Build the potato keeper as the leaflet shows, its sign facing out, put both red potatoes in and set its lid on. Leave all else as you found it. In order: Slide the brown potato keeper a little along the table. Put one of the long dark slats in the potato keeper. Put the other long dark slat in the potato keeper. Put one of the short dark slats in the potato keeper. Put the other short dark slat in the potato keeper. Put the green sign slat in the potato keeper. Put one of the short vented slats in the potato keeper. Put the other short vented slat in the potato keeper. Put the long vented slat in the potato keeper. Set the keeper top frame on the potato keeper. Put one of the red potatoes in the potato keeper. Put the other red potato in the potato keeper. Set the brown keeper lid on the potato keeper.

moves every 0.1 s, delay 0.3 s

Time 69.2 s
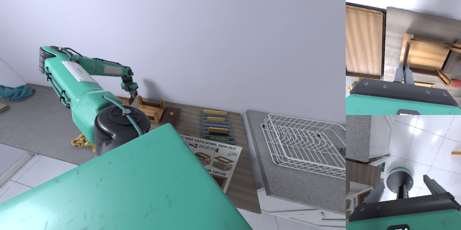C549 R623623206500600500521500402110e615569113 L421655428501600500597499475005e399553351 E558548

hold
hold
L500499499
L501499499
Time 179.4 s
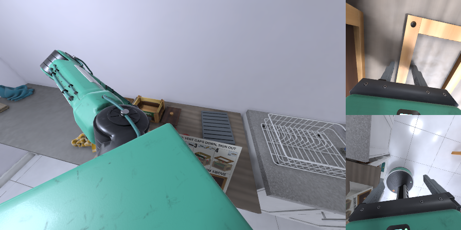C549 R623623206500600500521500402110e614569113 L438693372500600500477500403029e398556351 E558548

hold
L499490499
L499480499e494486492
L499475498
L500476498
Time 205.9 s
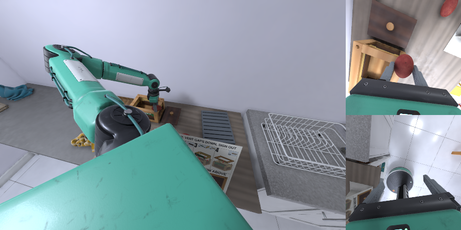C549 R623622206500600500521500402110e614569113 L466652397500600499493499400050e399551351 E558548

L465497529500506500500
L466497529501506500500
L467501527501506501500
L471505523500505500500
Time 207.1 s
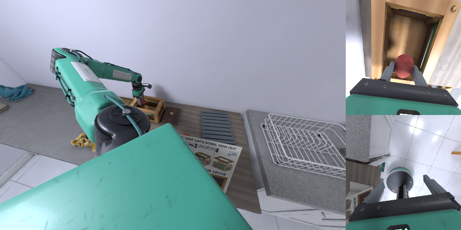C549 R623623206500600500521500402110e614569113 L437664423500600499475499403050e403555355 E558548

hold
hold
hold
L501498498
hold
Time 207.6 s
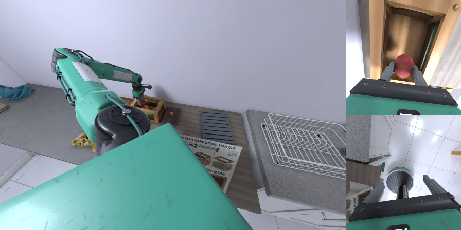C549 R623623206500600500521500402110e614569113 L437664423500600499475499403050e403555355 E558548

hold
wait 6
L499505499
L499512499
L500519499
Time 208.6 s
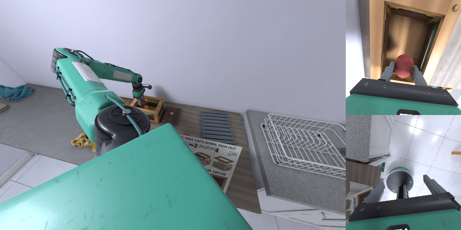C549 R623623206500600500521500402110e614569113 L437664423500600499475499403050e403555355 E558548

L500524500501501500500
L500527499
L499526498
L499523499
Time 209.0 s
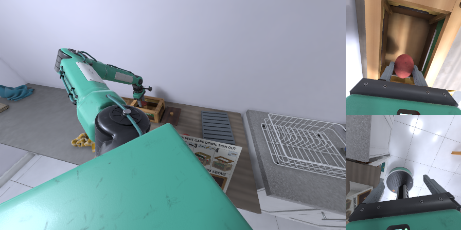C549 R623623206500600500521500402110e614569113 L437671423500600499475499403050e406557358 E558548

L499519499
L499514499
L499510499
hold
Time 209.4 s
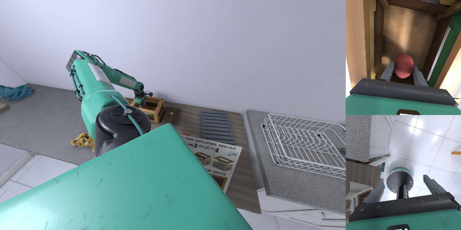C549 R623623206500600500521500402110e614569113 L437682423500600500474500403050e412561363 E558548

L500500499
hold
hold
L500500499500500500518
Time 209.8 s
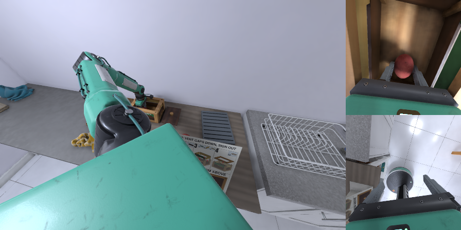C549 R623623206500600500521500402110e614569113 L437686423500600500474500403050e414562364 E558548

hold
hold
L499499499
hold
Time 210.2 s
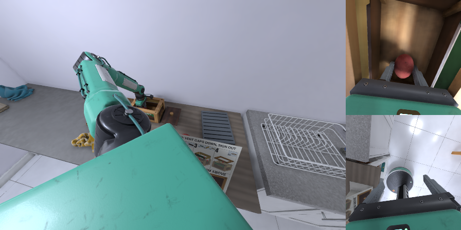C549 R623623206500600500521500402110e614569113 L437686423500600500474500403068e414562365 E558548

hold
hold
L500489499
L501478498
L501466498e479491484
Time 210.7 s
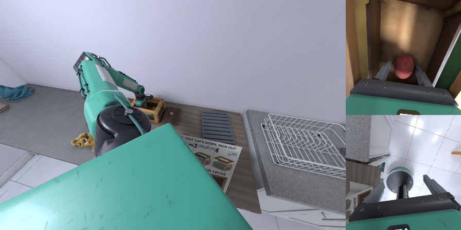C549 R623623206500600500521500402110e614569113 L437686423500600500474500403068e414562364 E558548

L500458497
L499453498
L500454497
L505461494
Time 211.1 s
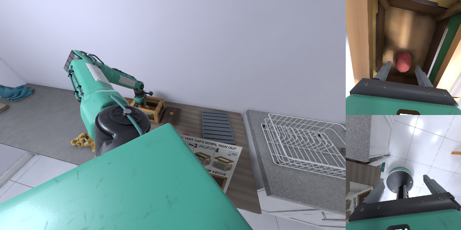C549 R623622206500600500521500402110e614569113 L437673423500600500474500403068e406558358 E558548

L512469489
L521482482500501500500
L529493476
L535499471500502500500
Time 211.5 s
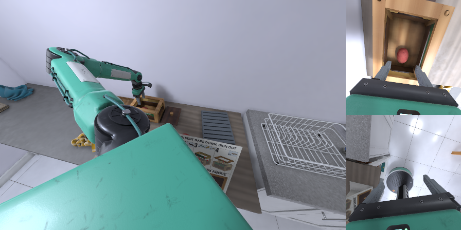C549 R623622206500600500521500402110e614569113 L440656421500600500474500403068e399553351 E558548

L536500470e502502502
L536501470500501500500
L535501471500501500500
L534500471499502500500
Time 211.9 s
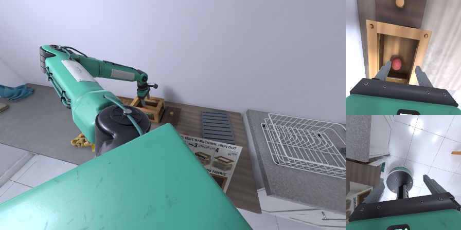C549 R623622206500600500521500402110e614569113 L452655411500600501472501404068e399551351 E558548

L534500471
L535499472500501500500
L536500471500501499500
L535501470500502499500
